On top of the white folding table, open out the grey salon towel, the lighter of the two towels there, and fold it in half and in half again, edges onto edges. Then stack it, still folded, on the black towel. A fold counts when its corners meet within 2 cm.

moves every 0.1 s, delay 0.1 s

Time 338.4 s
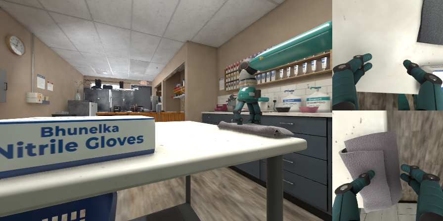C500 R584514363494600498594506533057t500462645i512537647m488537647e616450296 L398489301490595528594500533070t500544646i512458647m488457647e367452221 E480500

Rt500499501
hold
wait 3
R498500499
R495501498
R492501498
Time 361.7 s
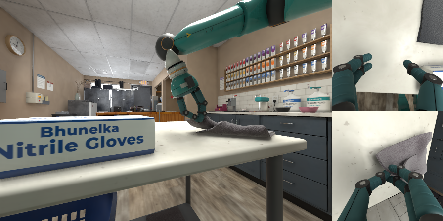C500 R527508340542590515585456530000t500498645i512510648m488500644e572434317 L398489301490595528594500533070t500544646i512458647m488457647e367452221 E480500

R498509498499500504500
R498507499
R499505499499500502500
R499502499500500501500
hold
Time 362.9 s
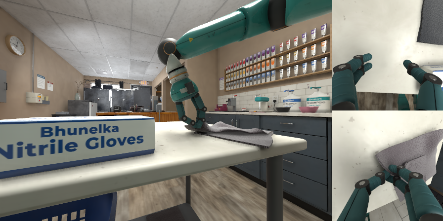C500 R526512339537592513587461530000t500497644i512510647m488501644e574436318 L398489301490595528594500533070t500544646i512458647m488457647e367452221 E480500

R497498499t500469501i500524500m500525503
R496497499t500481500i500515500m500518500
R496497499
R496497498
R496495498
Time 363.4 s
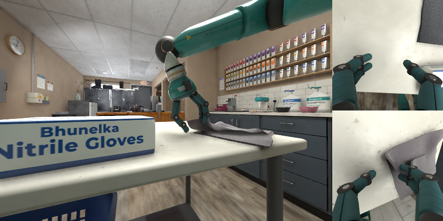C500 R524511338537592512587461530051t500465646i512534647m488532647e573436318 L398489301490595528594500533070t500544646i512458647m488457647e367452221 E480500

R496492499
R500486500499500503500
R506480502497500507500
R515475505496500511500e534497487
R522473508495500514500e542500483
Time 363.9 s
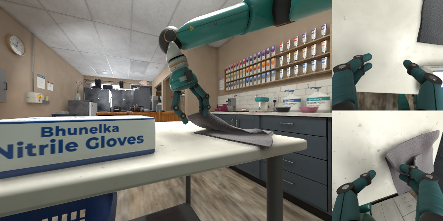C500 R525503338530595510589468531053t500464646i512534647m488534646e576434317 L398489301490595528594500533070t500544646i512458647m488457647e367452221 E480500

R531476511495500514500e548506480
R537481513495500514500
R541486514495500514500
R543490515495500514500
R543495514494500514500
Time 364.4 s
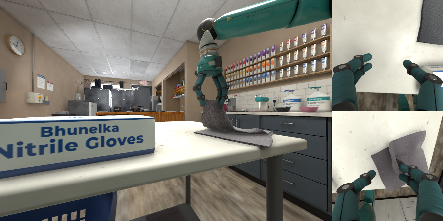C500 R542492344503600501594497533053t500464646i512534647m488534646e601439306 L398489301490595528594500533070t500544646i512458647m488457647e367452221 E480500

R544499514494500514500
R544502514495500514500
R543503513495500513500
R537503511496500511500
R529503509497500509500
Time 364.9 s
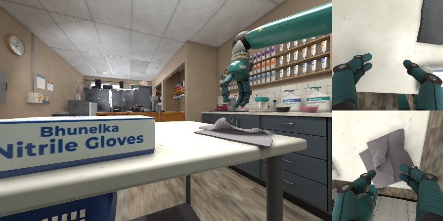C500 R565492351476597491591525532053t500464646i512534647m488534646e616448295 L398489301490595528594500533070t500544646i512458647m488457647e367452221 E480500

R521502506498500506500
R514502504499500504500
R507501502499500502500
hold
hold
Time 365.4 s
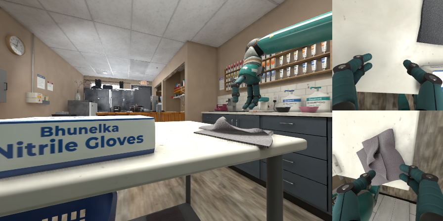C500 R573493354467594488589535531053t500464646i512534647m488534646e619450292 L398489301490595528594500533070t500544646i512458647m488457647e367452221 E480500

hold
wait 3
R499500500
hold
hold
hold
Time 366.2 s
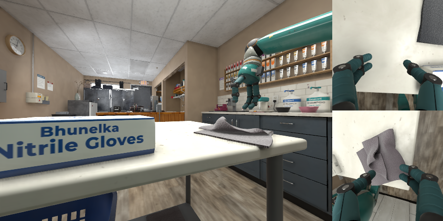C500 R573493354468594488589534531053t500464646i512534647m488534646e618450293 L398489301490595528594500533070t500544646i512458647m488457647e367452221 E480500

R500505503501500497500
R500510505503500493500
R501516507504500489500
R501519508505501488500
R501521508505501487500e494496506
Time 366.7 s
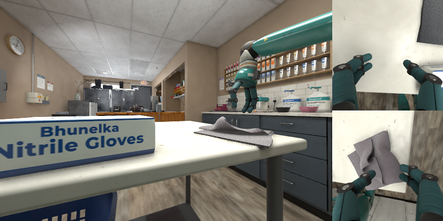C500 R573498356479598493592522532053t500464646i512534647m488534646e617450294 L398489301490595528594500533070t500544646i512458647m488457647e367452221 E480500

R501521508505500487500
R500519506504500491500
R501519503502500495500
R501516502
R500512501500500499500
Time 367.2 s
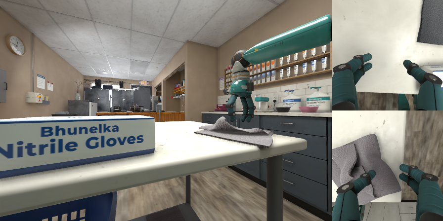C500 R574509359496600499594505533053t500464646i512534647m488534646e615449297 L398489301490595528594501533070t500544646i512458647m488457647e367452221 E480500

R500507500
hold
hold
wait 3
R499502500
R499505500
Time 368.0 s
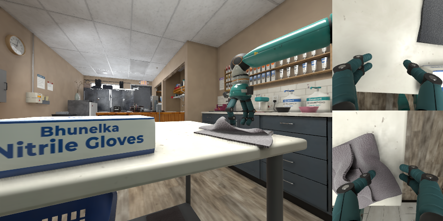C500 R574512359496600499594504533053t500464646i512534647m488534646e615450297 L398489301490595528594500533070t500544646i512458647m488457647e367452221 E480500

R500506500
R500506500
R500506500
R500505500
R500505500
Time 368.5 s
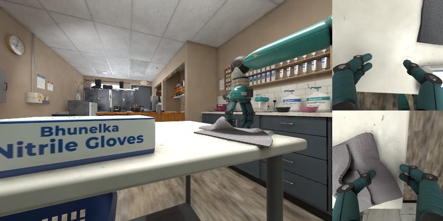C500 R574515359496600499594504533053t500464646i512534647m488534646e615450297 L398489301490595528594500533070t500544646i512458647m488457647e367452221 E480500

R500506500t500501500
R500500500
hold
hold
hold
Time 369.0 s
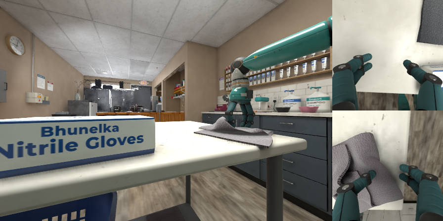C500 R574515360496600499594505533052t500465646i512534647m488534646e615450297 L398489301490595528594500533070t500544646i512458647m488457647e367452222 E480500

hold
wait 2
R504501502
R508501504
R514501506
R518501508500500499500
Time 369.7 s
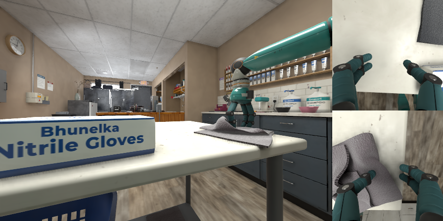C500 R575515360496600499594505533052t500464646i512534647m488534646e615451297 L398489301490595528594500533070t500544646i512458647m488457647e367452222 E480500

R520502509
R519502509
R518501508
R515502506
R511502505
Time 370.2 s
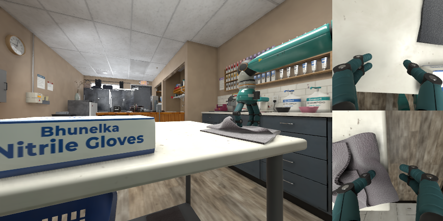C500 R585515365496600499594504533053t500464646i512534647m488534646e616451297 L398489301490595528594500533070t500544646i512458647m488457647e367452221 E480500

R508501504t500502499
R505502502
R503502501
Rt500502500
hold
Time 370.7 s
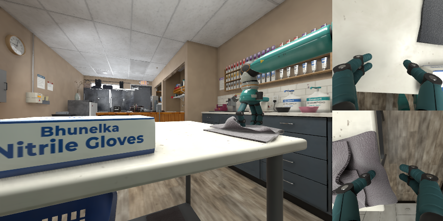C500 R589516366496600499594504533053t500464645i512534647m488534646e616452297 L398489301490595528594500533070t500544646i512458647m488457647e367452221 E480500

hold
Rt500502500
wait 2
R502501500t500502501
R504501499
R506502499
R505501499
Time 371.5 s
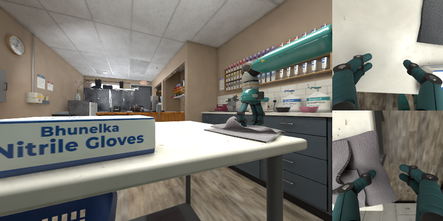C500 R590515366496600499594504533052t500465646i512534647m488534646e616452297 L398489301490595528594500533070t500544646i512458647m488457647e367452221 E480500

R503498499
R501496500
hold
hold
R500500500500499500500t500502499i500499500m500499500
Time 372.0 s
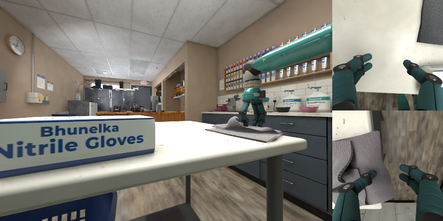C500 R591514366497600499594504533051t500466646i512534647m488534646e616452296 L398489301490595528594500533070t500544646i512458647m488457647e367452221 E480500

R500499500499499504500t500503499i500498500
R501499499497498509500t500507498i500495499m500495499
R502500499495498512500t500502500i500498500m500499500
R502501498494497514500t500498500i500498500m500498500
R501503498493497516500
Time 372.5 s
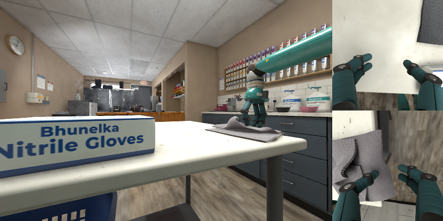C500 R591514366483598493592518535043t500471645i512531646m488531646e616452297 L398489301490595528594500533070t500544646i512458647m488457647e367452221 E480500

R501505498493497516500
R501508498494496515500
R501510498494496515500
R500510498493496515500
R498509497493496515500
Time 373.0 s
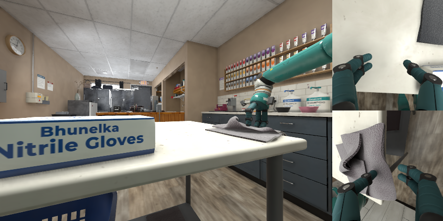C500 R592517364456588480580548536046t500468645i512531647m488531646e613455302 L398489301490595528594500533070t500544646i512458647m488457647e367452221 E480500

R494507495493497515500
R491505493494499514500
R490501493496500509500
R490498494e502495497
R492497496
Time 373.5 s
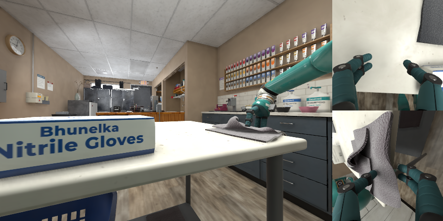C500 R587519361439573470565568533046t500468645i512531647m488531646e609462307 L398489301490595528594501533070t500544646i512458647m488457647e367452221 E480500

R495498497
R498499499
hold
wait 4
R501500500
hold
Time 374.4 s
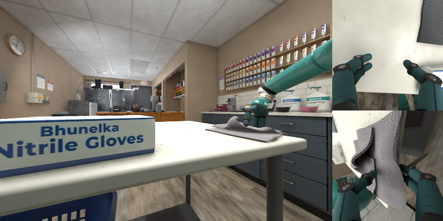C500 R585518360439573470565568533046t500468645i512531647m488531646e610459306 L398489301490595528594500533070t500544646i512458647m488457647e367452221 E480500

hold
hold
R501499500500501500500t500504500i500495500m500496500
R502498501
R502498501i500495500m500496500
R501498501t500504500i500495500m500496500
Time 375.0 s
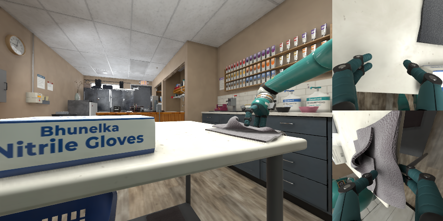C500 R586518360439573471566568532040t500470645i512527647m488528646e610459306 L398489301490595528594500533070t500544646i512458647m488457647e367452221 E480500

R501498501t500504500i500495500m500496500
R502497501t500504500i500495500m500496500
R502497501t500504500i500495500m500496500
R502498501t500504500i500495500m500496500
R501498501t500504500i500495500m500496500
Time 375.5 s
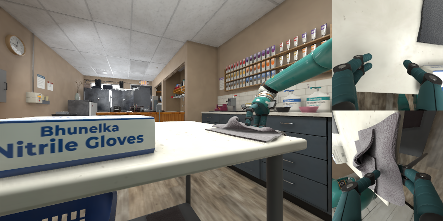C500 R587517361439573471566568532029t500476645i512521647m488523646e610459306 L398489301490595528594500533070t500544646i512458647m488457647e367452221 E480500

R501498501t500504500i500495500m500496500
R502498501t500504500i500495500m500496500
R502498501t500504501i500495500m500496501
R501498501t500504501i500495500m500496501
R501498501t500504500i500495500m500495500
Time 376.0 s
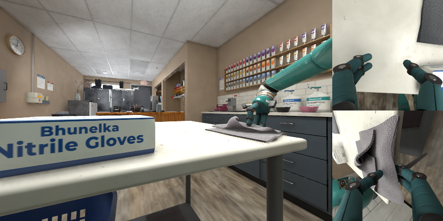C500 R588515361439573471566568532017t500482645i512514647m488517646e609460307 L398489301490595528594500533070t500544646i512458647m488457647e367452221 E480500

R501498501t500505500i500495500m500494500
Rt500505500i500495500m500494500
Rt500505500i500494500m500494500
Rt500506500i500494500m500494500
Rt500507499i500493499m500493499
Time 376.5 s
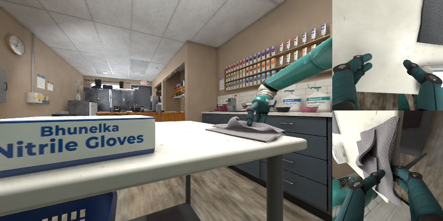C500 R588515362439573471566568532006t500486646i512508647m488511647e609460307 L398489301490595528594500533070t500544646i512458647m488457647e367452221 E480500

Rt500503499i500493499m500492499
Rm500491498
Rt500507498i500495498m500495498
Rt500512496i500493497m500494497
Rt500516494i500490495m500491495
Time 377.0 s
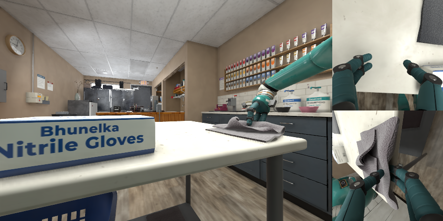C500 R588515362439573471566568532004t500484648i512505649m488507648e609460307 L398489301490595528594500533070t500544646i512458647m488457647e367452221 E480500

Rt500518493i500488494m500488495
hold
hold
R499495500500500499500
R496487500501500497500
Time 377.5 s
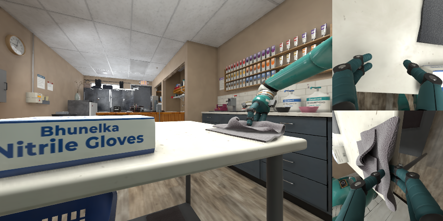C500 R588515362439573470566568532003t500486647i512505648m488508648e609460307 L398489301490595528594500533070t500544646i512458647m488457647e367452222 E480500

R493478500502500495500
R490472501502500494500
R489471501503502492500
R487473500505504489500
R487474500506505488500
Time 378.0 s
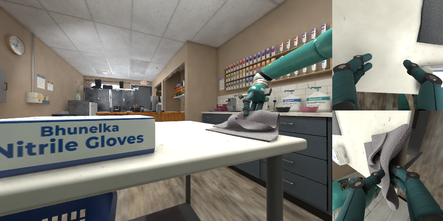C500 R584503362446580474573560534003t500487647i512506648m488508648e611454303 L398489301490595528594500533070t500544646i512458647m488457647e367452222 E480500

R486474500505505487500t500516493m500488494
R487478501505505488500
R490483501504504491500
R493487500503503494500
R494491500502502495500
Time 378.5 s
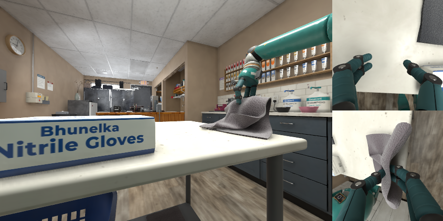C500 R578492363463592486586539531003t500487647i512506648m488509648e613449299 L398489301490595528594500533070t500544646i512458647m488457647e367452221 E480500

R497495500
R498498500500500499500
hold
R500500500
hold
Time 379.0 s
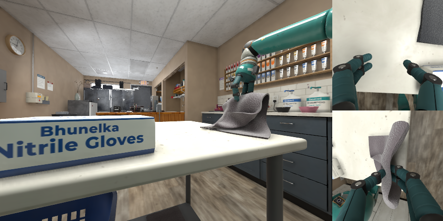C500 R576489363468594488589534531003t500488647i512507648m488509648e613448299 L398489301490595528594500533070t500544646i512458647m488457647e367452221 E480500

hold
R500497500e500497499 L500497500e500500501
R500491499e501495500 L500490500e499498502
R500484499e501491500 L500483500501500500500e499493502
R500478499501500500500e501486500 L500478500e500488502
R500473500e499484501 L500473499e501485503
R500473500e499483501 L500473499500500501500e501484503
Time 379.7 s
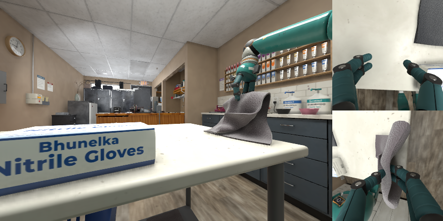C500 R576485362468594489589534531003t500488647i512507648m488509648e613448298 L398486300490595529594500533070t500544646i512458647m488457647e367452222 E480500

R500475499e499481500 L501475500e502482502
R500475499500500501500e499479499 L501475500501500500500e502480500
R500477500e499478499 L500476500e502479498
R500477499e498478498 L500476499e503478498
R500478499e498479498 L500477499e503479498
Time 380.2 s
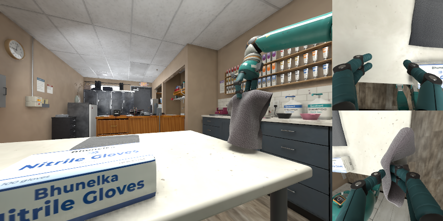C500 R576486359467594490588535532003t500488647i512507648m488509648e612452296 L398486296489595530594500534070t500544646i512458647m488457647e368457218 E480500

R501478500501500500500e498479498 L500478500e504479498
R500478500e496479498 L500478500e505478497
R500481499e495482499 L500481500e505481497
R500484500e493485500 L500484500e506484498
R500487501499501500500e490485500 L500487501e507484497
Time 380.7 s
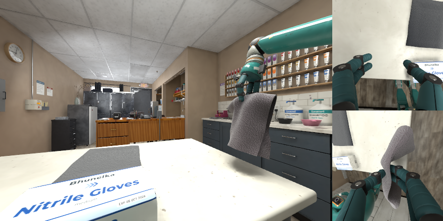C500 R577487358467594490588534532003t500488647i512507648m488509648e612454294 L399487295489595530594500534070t500544646i512458647m488457647e372459216 E480500

R499496501498501499500e488490501 L500495501499500500500e508489497
R499505501498500499500e491499503 L499504502498500500500e505498501
R499506502e496503503 L499506502e501503503
hold
L500495500501500500500
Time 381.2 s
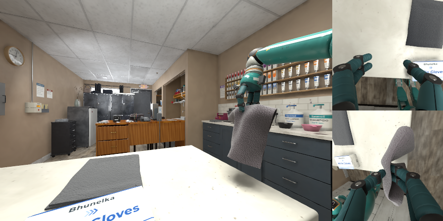C500 R575499358468594488589535531003t500488647i512506648m488509648e606464295 L398499295489596527594501534070t500544646i512458647m488457647e374469215 E480500

hold
R501498498500500500500
E499501
E484511
L500498500 E458530
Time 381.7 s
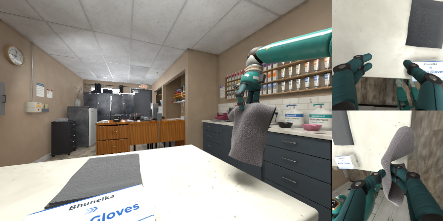C500 R576497358468594488588534531003t500488647i512506648m488509648e606463295 L398497294489595528594500534070t500544646i512458647m488457647e374467215 E480500

E432548
E423554
E437544
hold
hold
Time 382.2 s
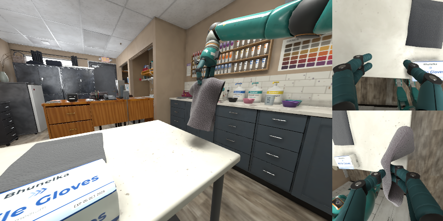C510 R539493373472594480577534553003t500488647i512506648m488509648e585459320 L384493266483595524582500557070t500544646i512458647m488457647e382464183 E463512

hold
R500499500
hold
hold
hold
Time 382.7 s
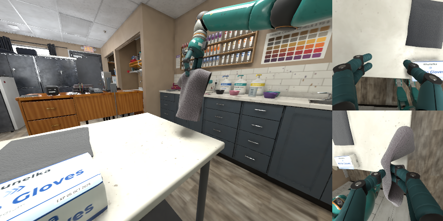C513 R530492377474594478572534561003t500488647i512506648m488509648e581457329 L386492255480595522576500565070t500544646i512458647m488457647e392462172 E460514

hold
hold
hold
hold
hold
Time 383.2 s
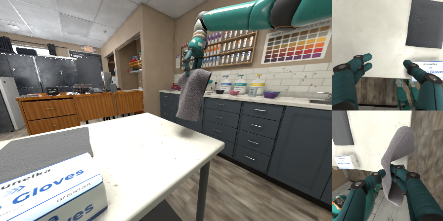C513 R530492377474594478572534561003t500488647i512506648m488509648e581457329 L386492255480595522576500565070t500544646i512458647m488457647e392462172 E460514

hold
hold
hold
hold
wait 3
R507504504502500498500
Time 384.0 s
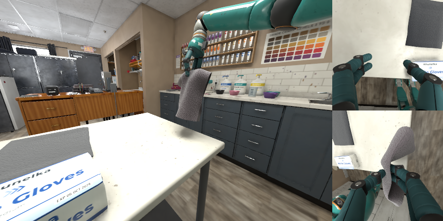C513 R530492377474594478572534561003t500488647i512506648m488509648e581457329 L386492255480595522576500565070t500544646i512458647m488457647e392462172 E460514

R515509509503500496500
R521514513505500494500
R524518515506500493500
R522523513507500492500
R517527510507500492500
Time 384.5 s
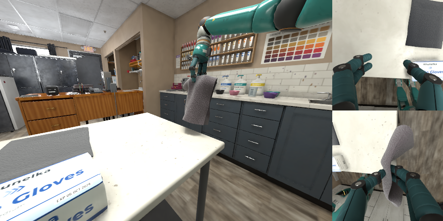C513 R539499383483597485575522563003t500488647i512507648m488509648e583458328 L386492255480595522576500565070t500544646i512458647m488457647e392462172 E460514

R512531507507500492500
R509534504507500492500
R506536502507500492500
R504537500507500492500
R501537498508500491500
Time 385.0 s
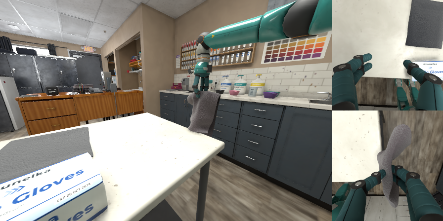C513 R545517386498600498576503565003t500488647i512507649m488509648e589463327 L386492255480595522576500565070t500544646i512458647m488457647e392462172 E460514

R497536497510500489500
R493535495511500488500
R491533492510500488500
R487527490510500488500
R484522487511500487500
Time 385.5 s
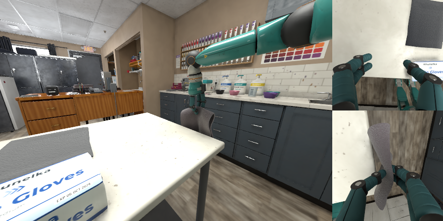C513 R543536384519597516574475563003t500489646i512507649m488509648e589468328 L386492255480595522576500565070t500544646i512458647m488457647e392462172 E460514

R481518485512500487500
R479514483511500487500
R477511480509500489500
R475509478508500491500
R472506477506500493500
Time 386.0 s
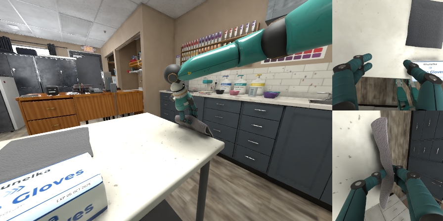C513 R533545375540585534565448555003t500489646i512508649m488510648e578474331 L386491255480595522576500565070t500544646i512458647m488457647e392462172 E460514

R471504476504500494500
R475503479503500495500
R480502483503500497500e477503501
R486501488502500498500
R491501491501500498500
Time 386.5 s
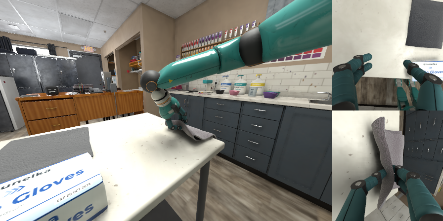C513 R520546364547579540560438551003t500489646i512508649m488510648e564478332 L386491255480595522576500565070t500544646i512458647m488457647e392462172 E460514

R495501495
hold
hold
hold
hold
